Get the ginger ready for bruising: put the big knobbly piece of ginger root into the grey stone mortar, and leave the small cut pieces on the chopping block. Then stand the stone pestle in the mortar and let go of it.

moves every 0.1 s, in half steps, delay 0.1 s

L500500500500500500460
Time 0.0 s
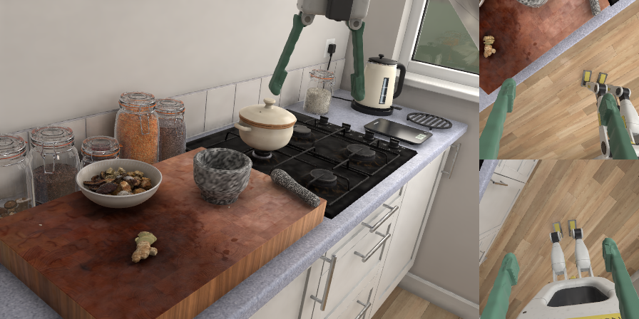C524 R658532443499600500599501512124e732458433 L535552433500600500599499512124e530470360

L485502497500500500460e508492496
L460504495500500500460e520482489
L434510491500502500460e522480489
L414520485500502500460e506494492
L403532482502502501467e486514495
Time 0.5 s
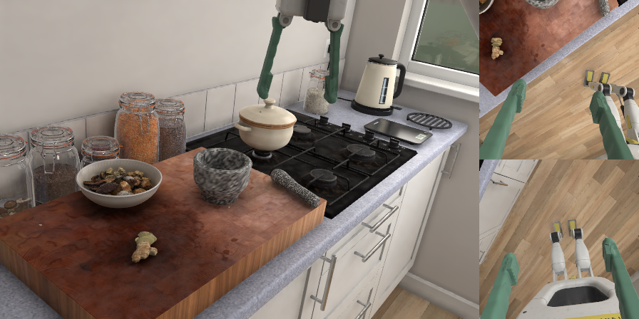C524 R658532443499600500599501512124e732458433 L525554431501600500599499511090e533467359

L398544483502502501500
L399552485501504503500
L406558485
L411564485499504502500
L414570485
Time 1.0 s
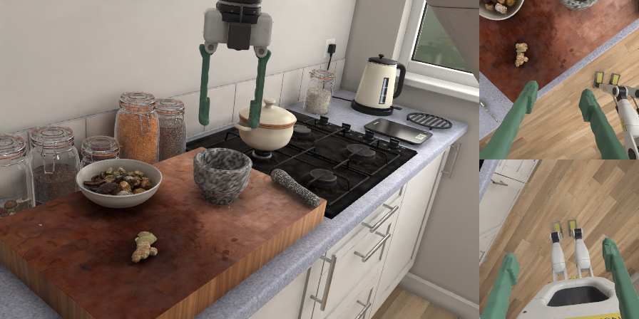C524 R658532443499600500599501512124e732458433 L496569427502600500600498508064e525476360

L420578486501504503500
L424584487
L432590490501502503500
L438594492501502503500
L448596494501504503500
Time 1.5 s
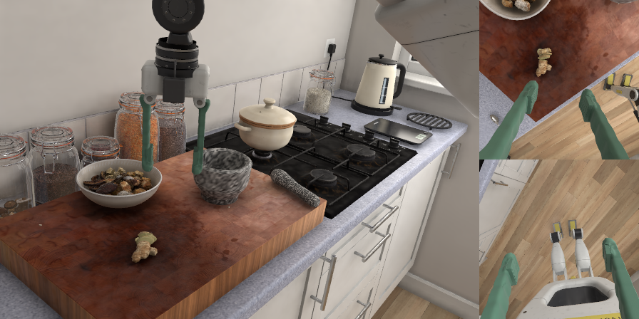C524 R658532443499600500599501512124e732458433 L476591423501600500600499505064e516489365

L462598496
L477586499e478546511
L488566499
L497538501
hold
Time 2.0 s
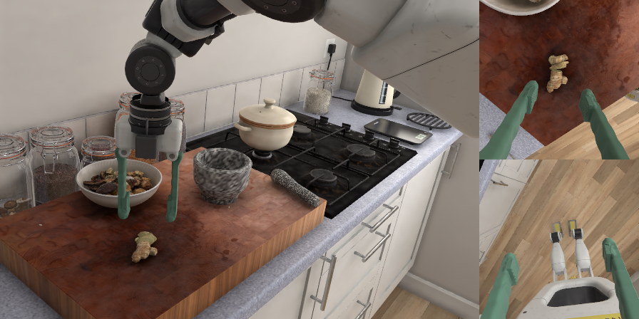C524 R658532443499600500599501512124e732457433 L470611422501600500600499504064e511499368

L502502501
hold
hold
L498514499
L497538498
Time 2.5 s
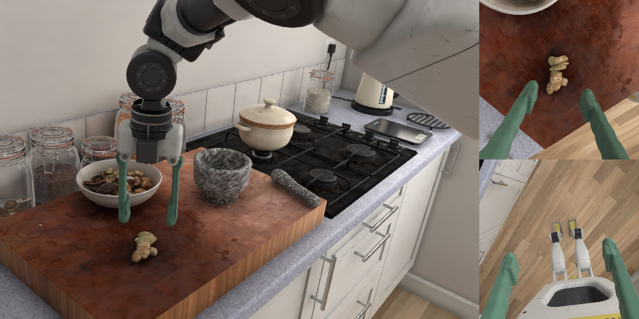C524 R658532443499600500599501512124e732458433 L470612423500600501600500504064e510501368

L497558498
L497568498
L497562498
L498548496
L498526499
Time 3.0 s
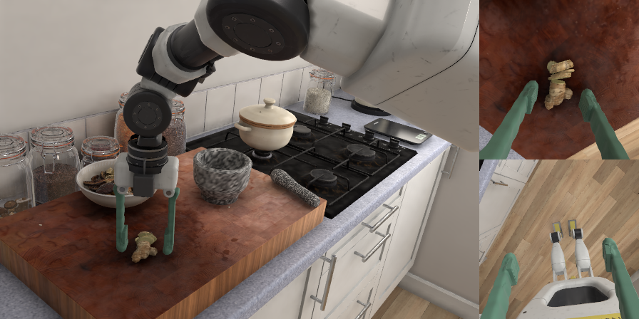C524 R658532443499600500599501512124e732458433 L469628422500600500600500504064e507511370

L500510500
hold
hold
L500508500500500500470
hold
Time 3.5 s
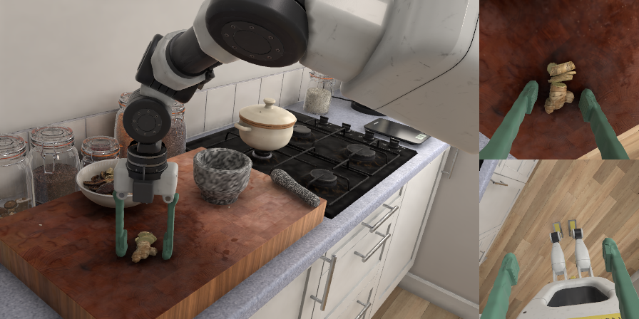C524 R658532443499600500599501512124e732458433 L469628422500600501600500504063e507512370

hold
hold
hold
L501506498
hold
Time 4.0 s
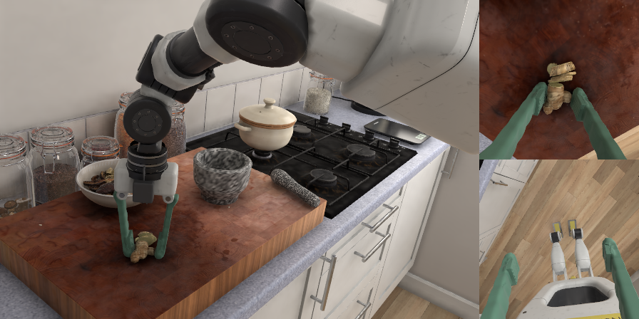C524 R659532443499600500599501512124e732458433 L469628422500600501600500504037e507512370

L501506498500500500495
hold
hold
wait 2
L500486500
L502460504
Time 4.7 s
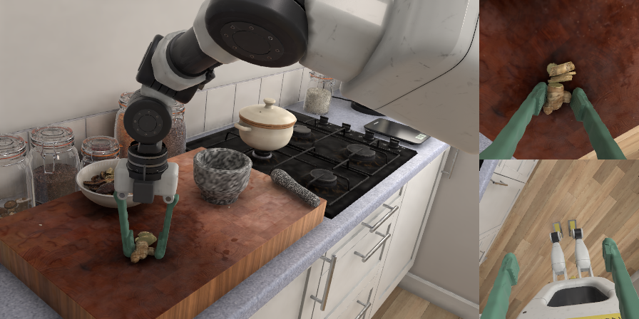C524 R658532443499600500599501512124e732458433 L469628422500600501600500504037e507512370

L508432517503500499500
L517414531506500499500
L530414552508500498500e518452502
L538424572512500501500e516458508
L545440586514500500500e513472513
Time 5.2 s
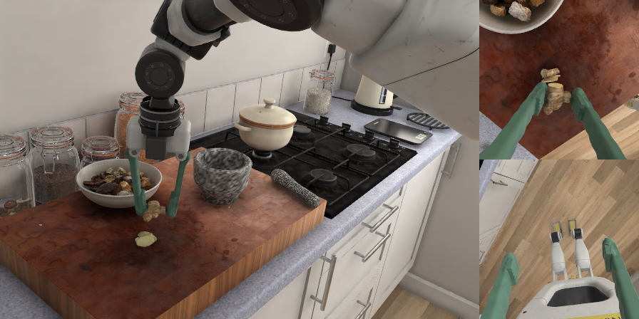C524 R658532443499600500599501512124e732457433 L474609431500600506600500504037e510502368

L547454595516500498500
L549466599516500498500
L551470603517500500500
L554482602516502501500
L552490601516502501500
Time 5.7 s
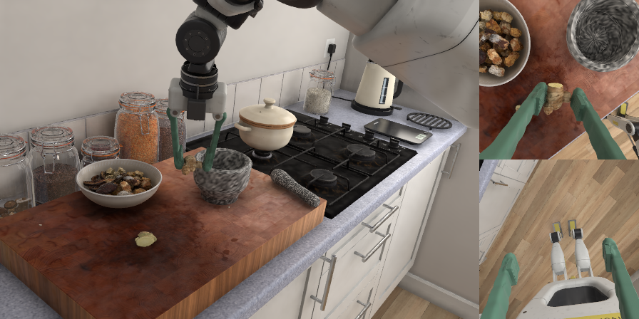C524 R658532443499600500599501512124e731458433 L489598460499598521600500503037e513496377

L550500597514500500500
L545508591513500499500
L535514570510500500500
L522518546507500500500
L511512522506500499500
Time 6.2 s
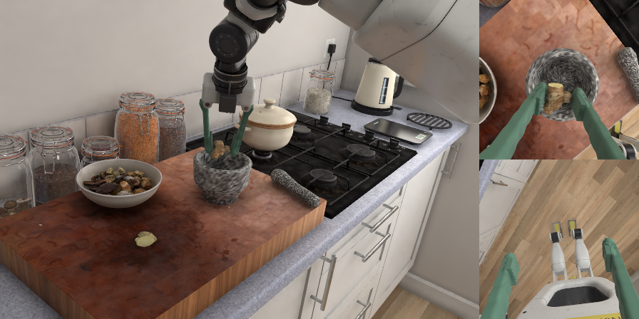C524 R658532443499600500599501512124e731458433 L499600480499596529600500503037e515497388

hold
L498500499
L498500499
hold
hold
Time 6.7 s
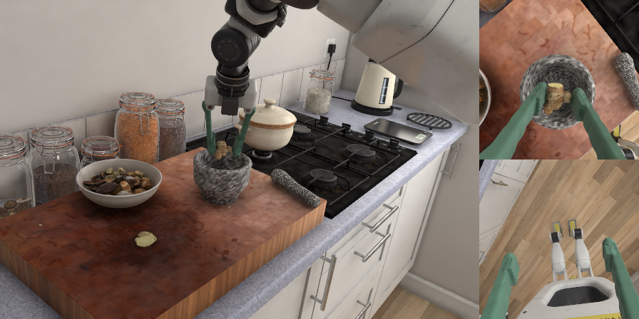C524 R658532443499600500599501512124e732458433 L500601482500595531600499503037e515498389

L500518500497500501500
L499536502494500501500
L498548503493500500500
L499552504493500500500
L501552503493500500500
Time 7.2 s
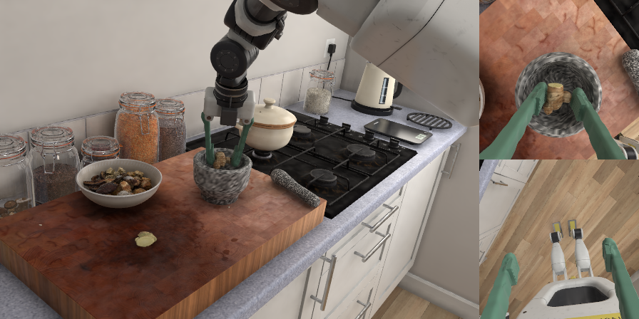C524 R658532443499600500599501512124e731458433 L500609482500596526600499503037e516500394

L500548500493500500500
L500536500496500499500
L500524500497500501500
L500512500
L500504500
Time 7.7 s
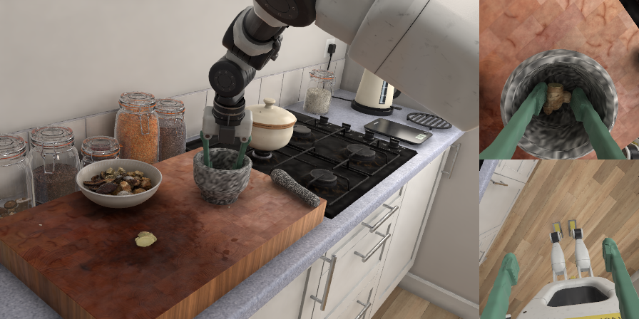C524 R658532443499600500599501512124e731458433 L500619482500598521600500503037e517505402

hold
hold
L500500500500500500515
L500500500500500500508
hold
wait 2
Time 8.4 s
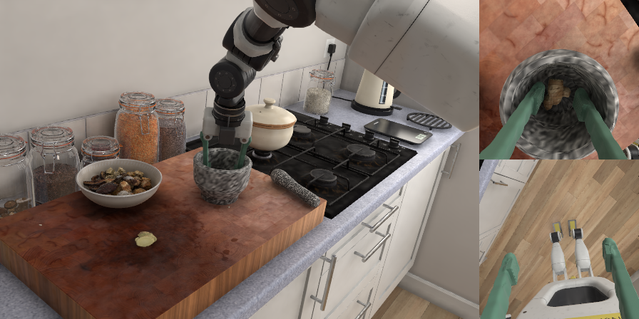C524 R658532443499600500599501512124e732458433 L500619482500598522600500503046e517505402

hold
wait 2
L500472500504500501500
L501442498507502500500
L511416498509508501500
L523412499508520506500e503452456
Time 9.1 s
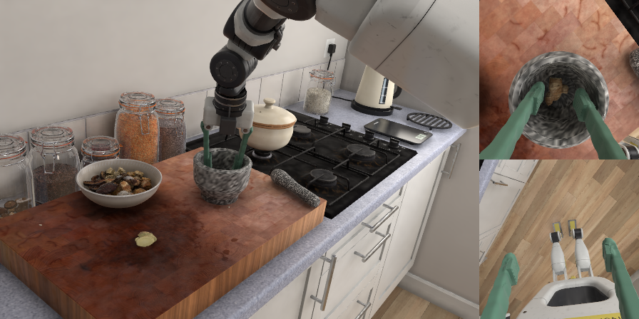C524 R658532443499600500599501512124e732458433 L500611482500597525600500502045e516502398

L539432500507542514500e511452469
L551460503505562521500
L555482501502570526500
L553486504502574526500
L549494502502574526500
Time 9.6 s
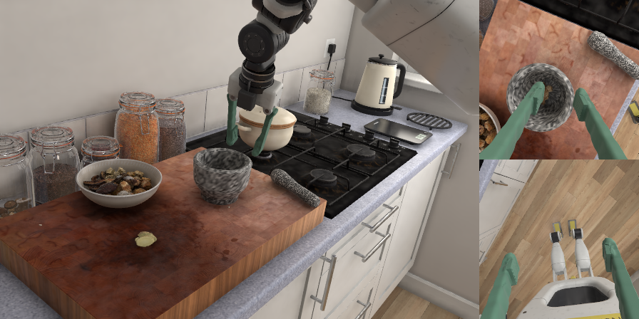C524 R658532443499600500599501512124e732458433 L512597483497595532587518455045e519491390

L546496500504572527500
L546498500502572528500
L545500502501572530500
L544502503501570530500
L544504503501570530500e524474514
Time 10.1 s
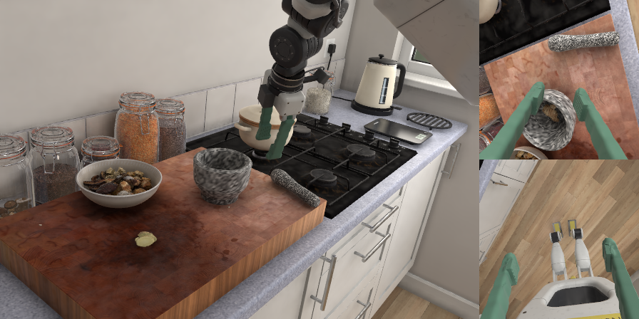C524 R658532443499600500599501512124e731457433 L525597483495593536532536412045e524484391

L545508502500570532500e512490511
L545512502500570532500e503502509
L543516500500570532500e495512511
L545518502499570533500e499510516
L545528502497568532500e497518522
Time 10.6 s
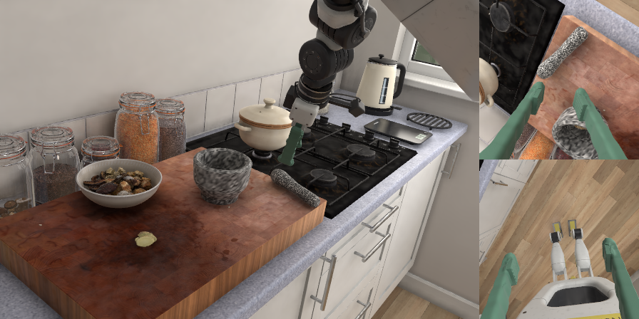C524 R658532443499600500599501512124e732457433 L537599484492591541460534415045e526482394

L540536501499562530500e495524525
L530536501500546522500e499520526
L522534500500528514500e504514527
L510522500500512507500
L504506501
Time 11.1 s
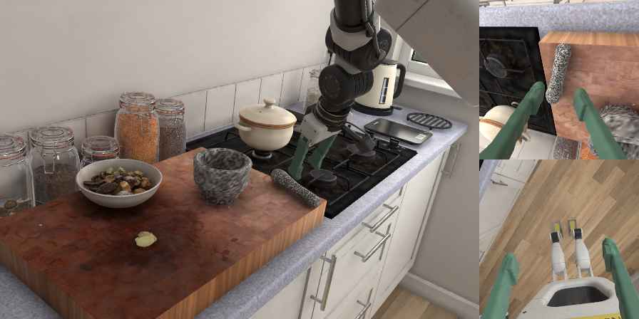C524 R658532443499600500599501512124e731458433 L546609484490590543422520440045e527487401

hold
hold
L501522506e489524509
L504546512e483546522
L503562517500500500500e489550534
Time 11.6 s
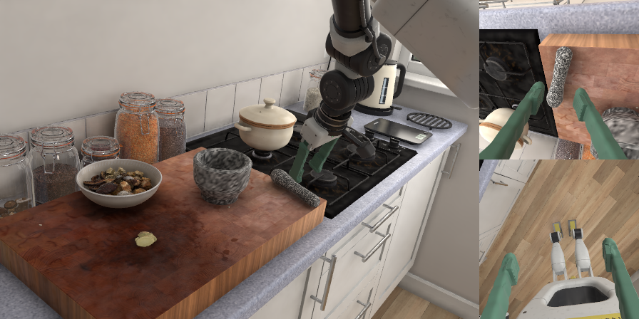C524 R658532443499600500599501512124e732457433 L547612484491590543422520441045e526489403

L503564517e498542538
L505552511e502532533
L504536505e501522523
L503516502
L500506500
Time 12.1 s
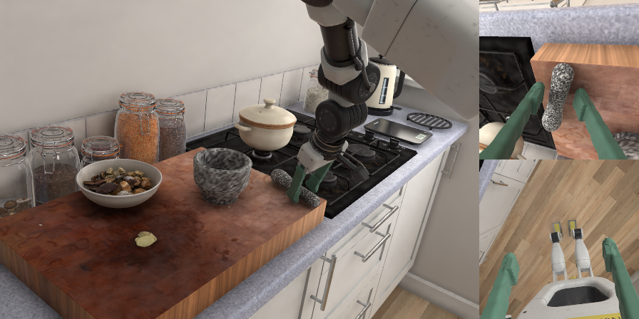C524 R658532443499600500599501512124e731457433 L548625488490590543422520441045e525499412

hold
hold
L500500500500500500460
L502500501500500500460
L500500500500500500460
L500500500500500500464
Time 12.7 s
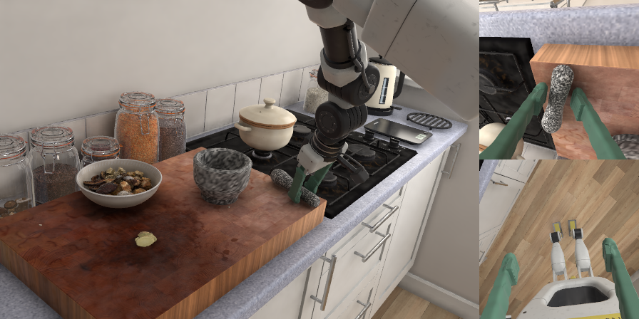C524 R658532443499600500599501512124e732457433 L548626488491590543422520441027e525499412

hold
hold
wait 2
L503496502497494493500
L507490507496486485500
L511482512494478474500
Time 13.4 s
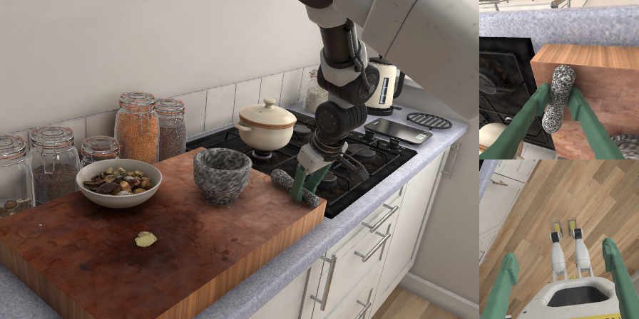C524 R658532443499600500599501512124e732458433 L548625488491590542423521439026e525499412

L513476516491472467500
L514472519490468464500
L511470522490464462500
L508470524491464460500
L504470527490464462500
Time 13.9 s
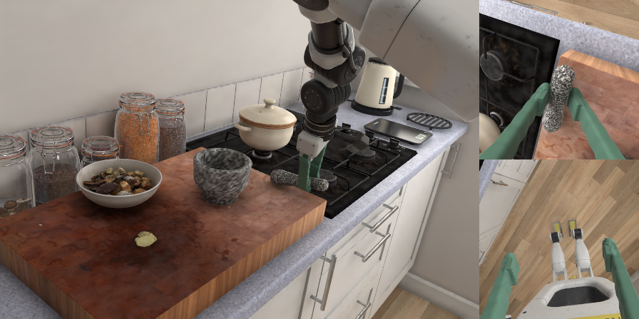C524 R658532443499600500599501512124e732457433 L551619492509594534452534419026e523500409

L499470526490464462500
L495470525490464462500
L490472525490464462500
L490472525490464462500
L488472525491464460500
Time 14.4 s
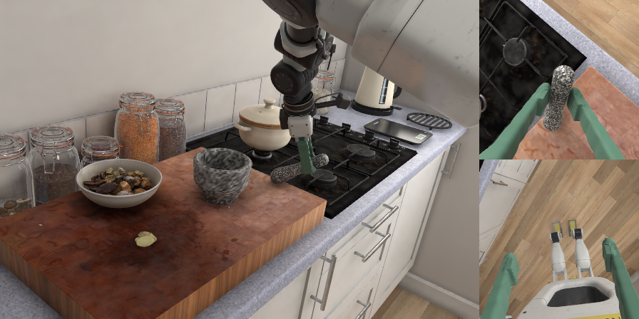C524 R658532443499600500599501512124e732457434 L551612499532589531496534406026e519506406

L483466525491464460500
L477446523490464462500
L474424521490464462500
L467404514492466463500
L458394505492468466500
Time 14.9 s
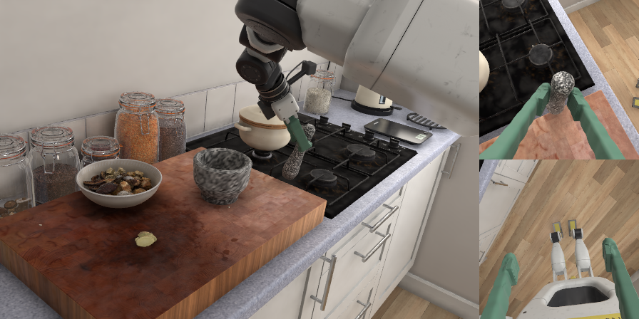C524 R658532443499600500599501512124e732457433 L545599506552577537538517409026e514513402

L445398492492474473500
L434414477493480478500
L420442458497488486500
L412472445499496494500
L411500439
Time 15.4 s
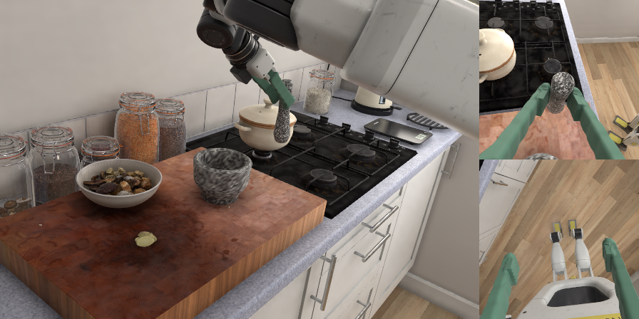C524 R658532443499600500599501512124e732458434 L529575502560566545560500420026e511512391

L417518444
L434524455
L455522470
L480512484
L495506494
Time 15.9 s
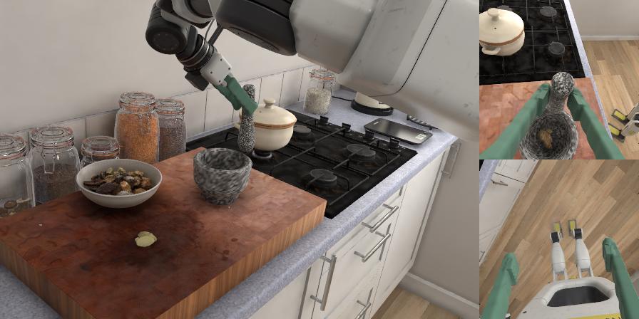C524 R658532443499600500599501512124e732458434 L509578489561565545560499420026e509512386

hold
hold
L492506494495500507500
L485516487488500514500
L488526489485500519500
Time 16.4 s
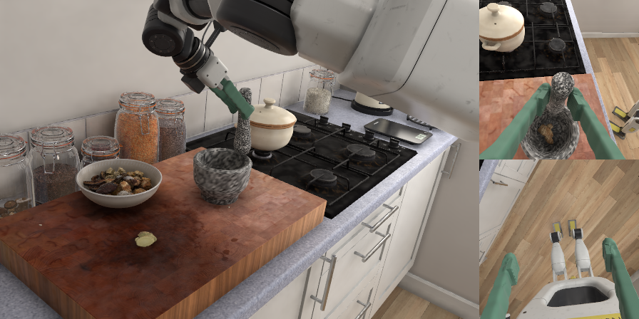C524 R658532443499600500599501512124e732457433 L508580488559568544560500420026e509512387

L498534496485500521500
L508534506485500521500
L513528509485500519500
L515522510485500519500
L512520511486500520500
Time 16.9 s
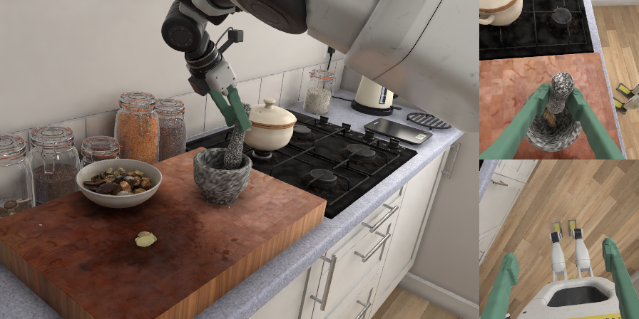C524 R658532443499600500599501512124e731457433 L508588487545583533560499420026e513506393

L512514511489500517500
L510508507492500512500
L505504503495500507500
hold
hold
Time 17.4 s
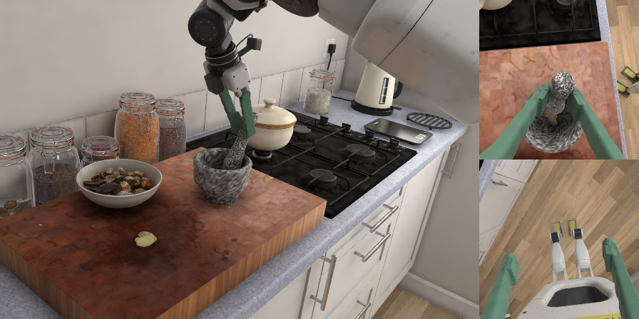C524 R658532443499600500599501512124e731457433 L510592490534591525560500420026e518501400

hold
hold
L501500498
L501504498
L500508500
L500510500
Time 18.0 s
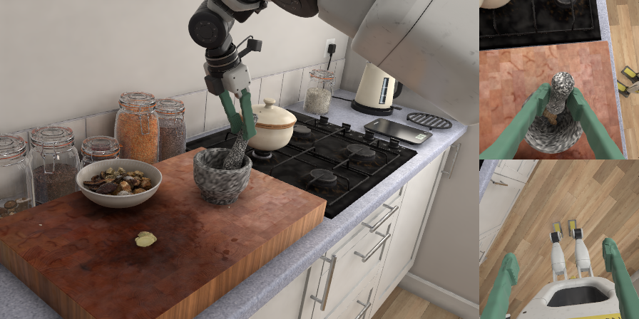C524 R658532443499600500599501512124e732457433 L510593489534591525560500420026e518502400

L500508500
L500508500
L500508500
L500510500
L500510500
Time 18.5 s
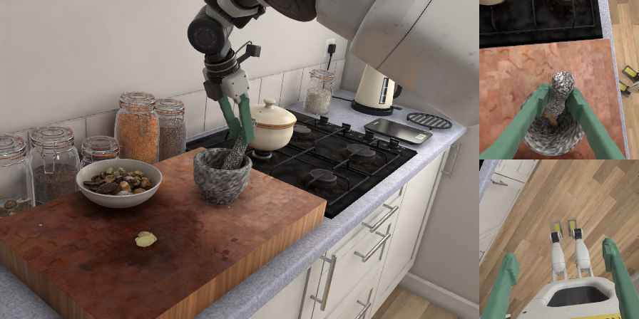C524 R658532443499600500599501512124e732457433 L510596489534591525560500420026e517503400

L500510500
L500496500
hold
hold
hold
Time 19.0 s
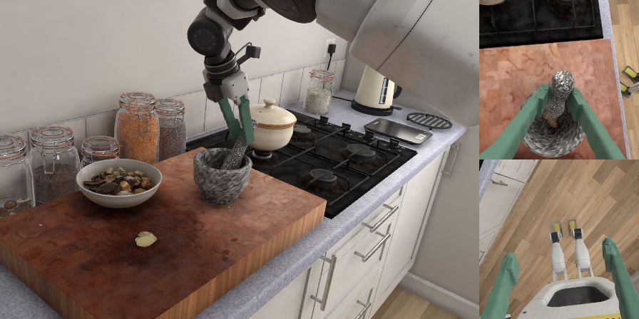C524 R658532443499600500599501512124e732458434 L510596489534591525560500420026e517503400

hold
L501498498
hold
L498504499
L497506498
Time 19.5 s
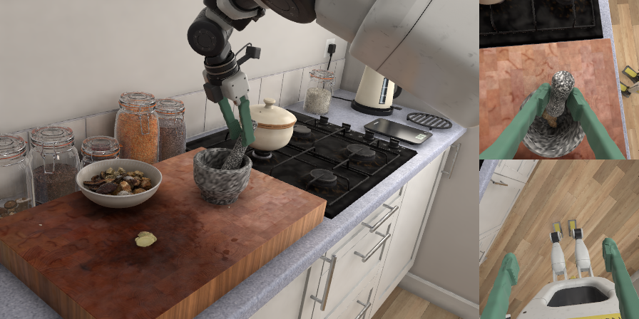C524 R658532443499600500599501512124e732457433 L510596489534591525560500420026e517504400

L500498500
hold
hold
hold
hold
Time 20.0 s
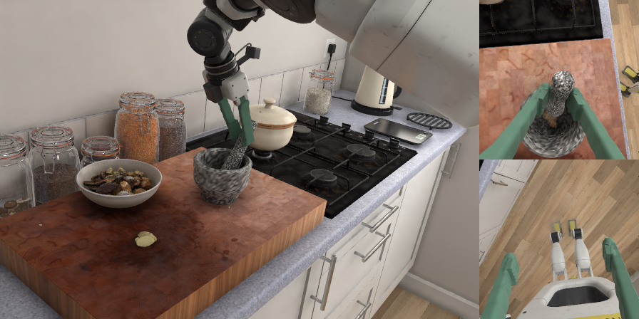C524 R658532443499600500599501512124e732458434 L510596489534591525560500420026e517504400

hold
L500500500500500500532
hold
hold
hold
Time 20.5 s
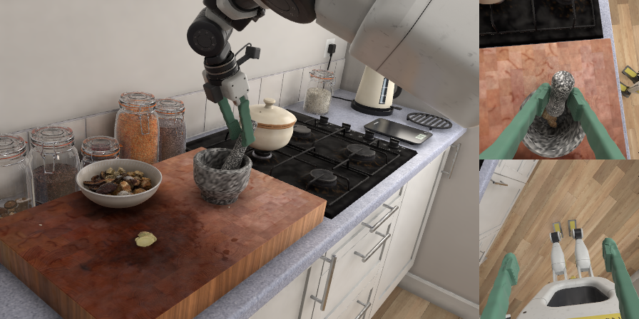C524 R658532443499600500599501512124e732457433 L510596489534591525560500420030e517504401

hold
hold
hold
hold
L493478493
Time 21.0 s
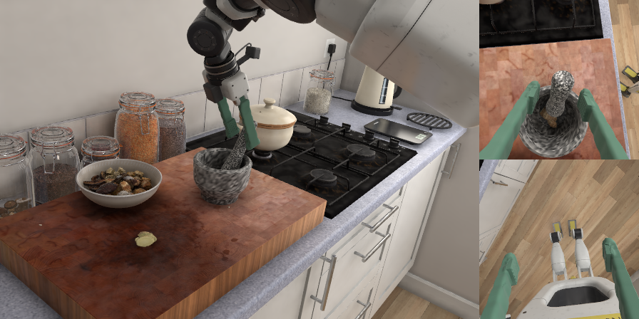C524 R658532443499600500599501512124e732457433 L510596489534591525560500420058e517504400

L486456485
L476432481
L471418478
L470410480
L473414479
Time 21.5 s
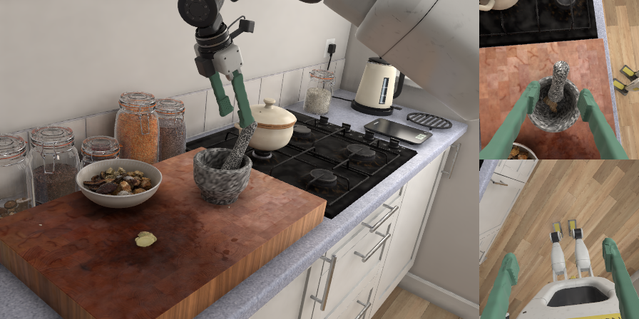C524 R658532443499600500599501512124e732457434 L505580485534591526560500420058e519497398

L476430481
L483450486
L490474493
hold
hold
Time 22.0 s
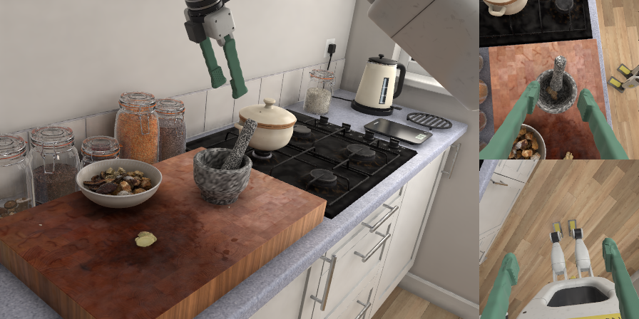C524 R658532443499600500599501512124e732457433 L500566481534591525560500420058e523489398

hold
L500500500
hold
hold
hold
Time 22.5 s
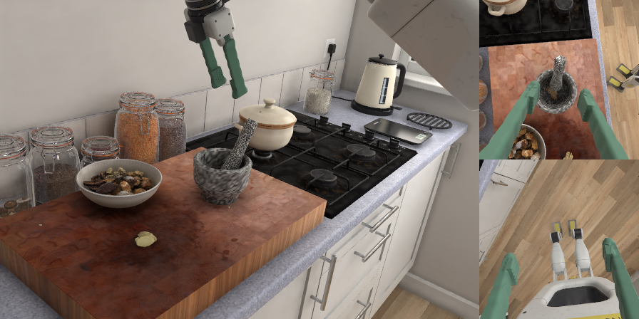C524 R658532443499600500599501512124e732457433 L500566481534591525560500420058e524489398

hold
hold
hold
hold
hold
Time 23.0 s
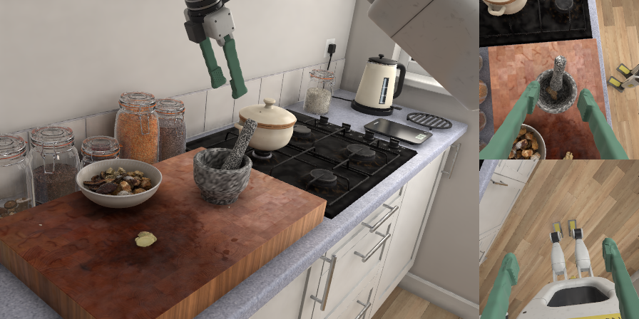C524 R658532443499600500599501512124e732457433 L500566481534591525560500420058e524489398

done
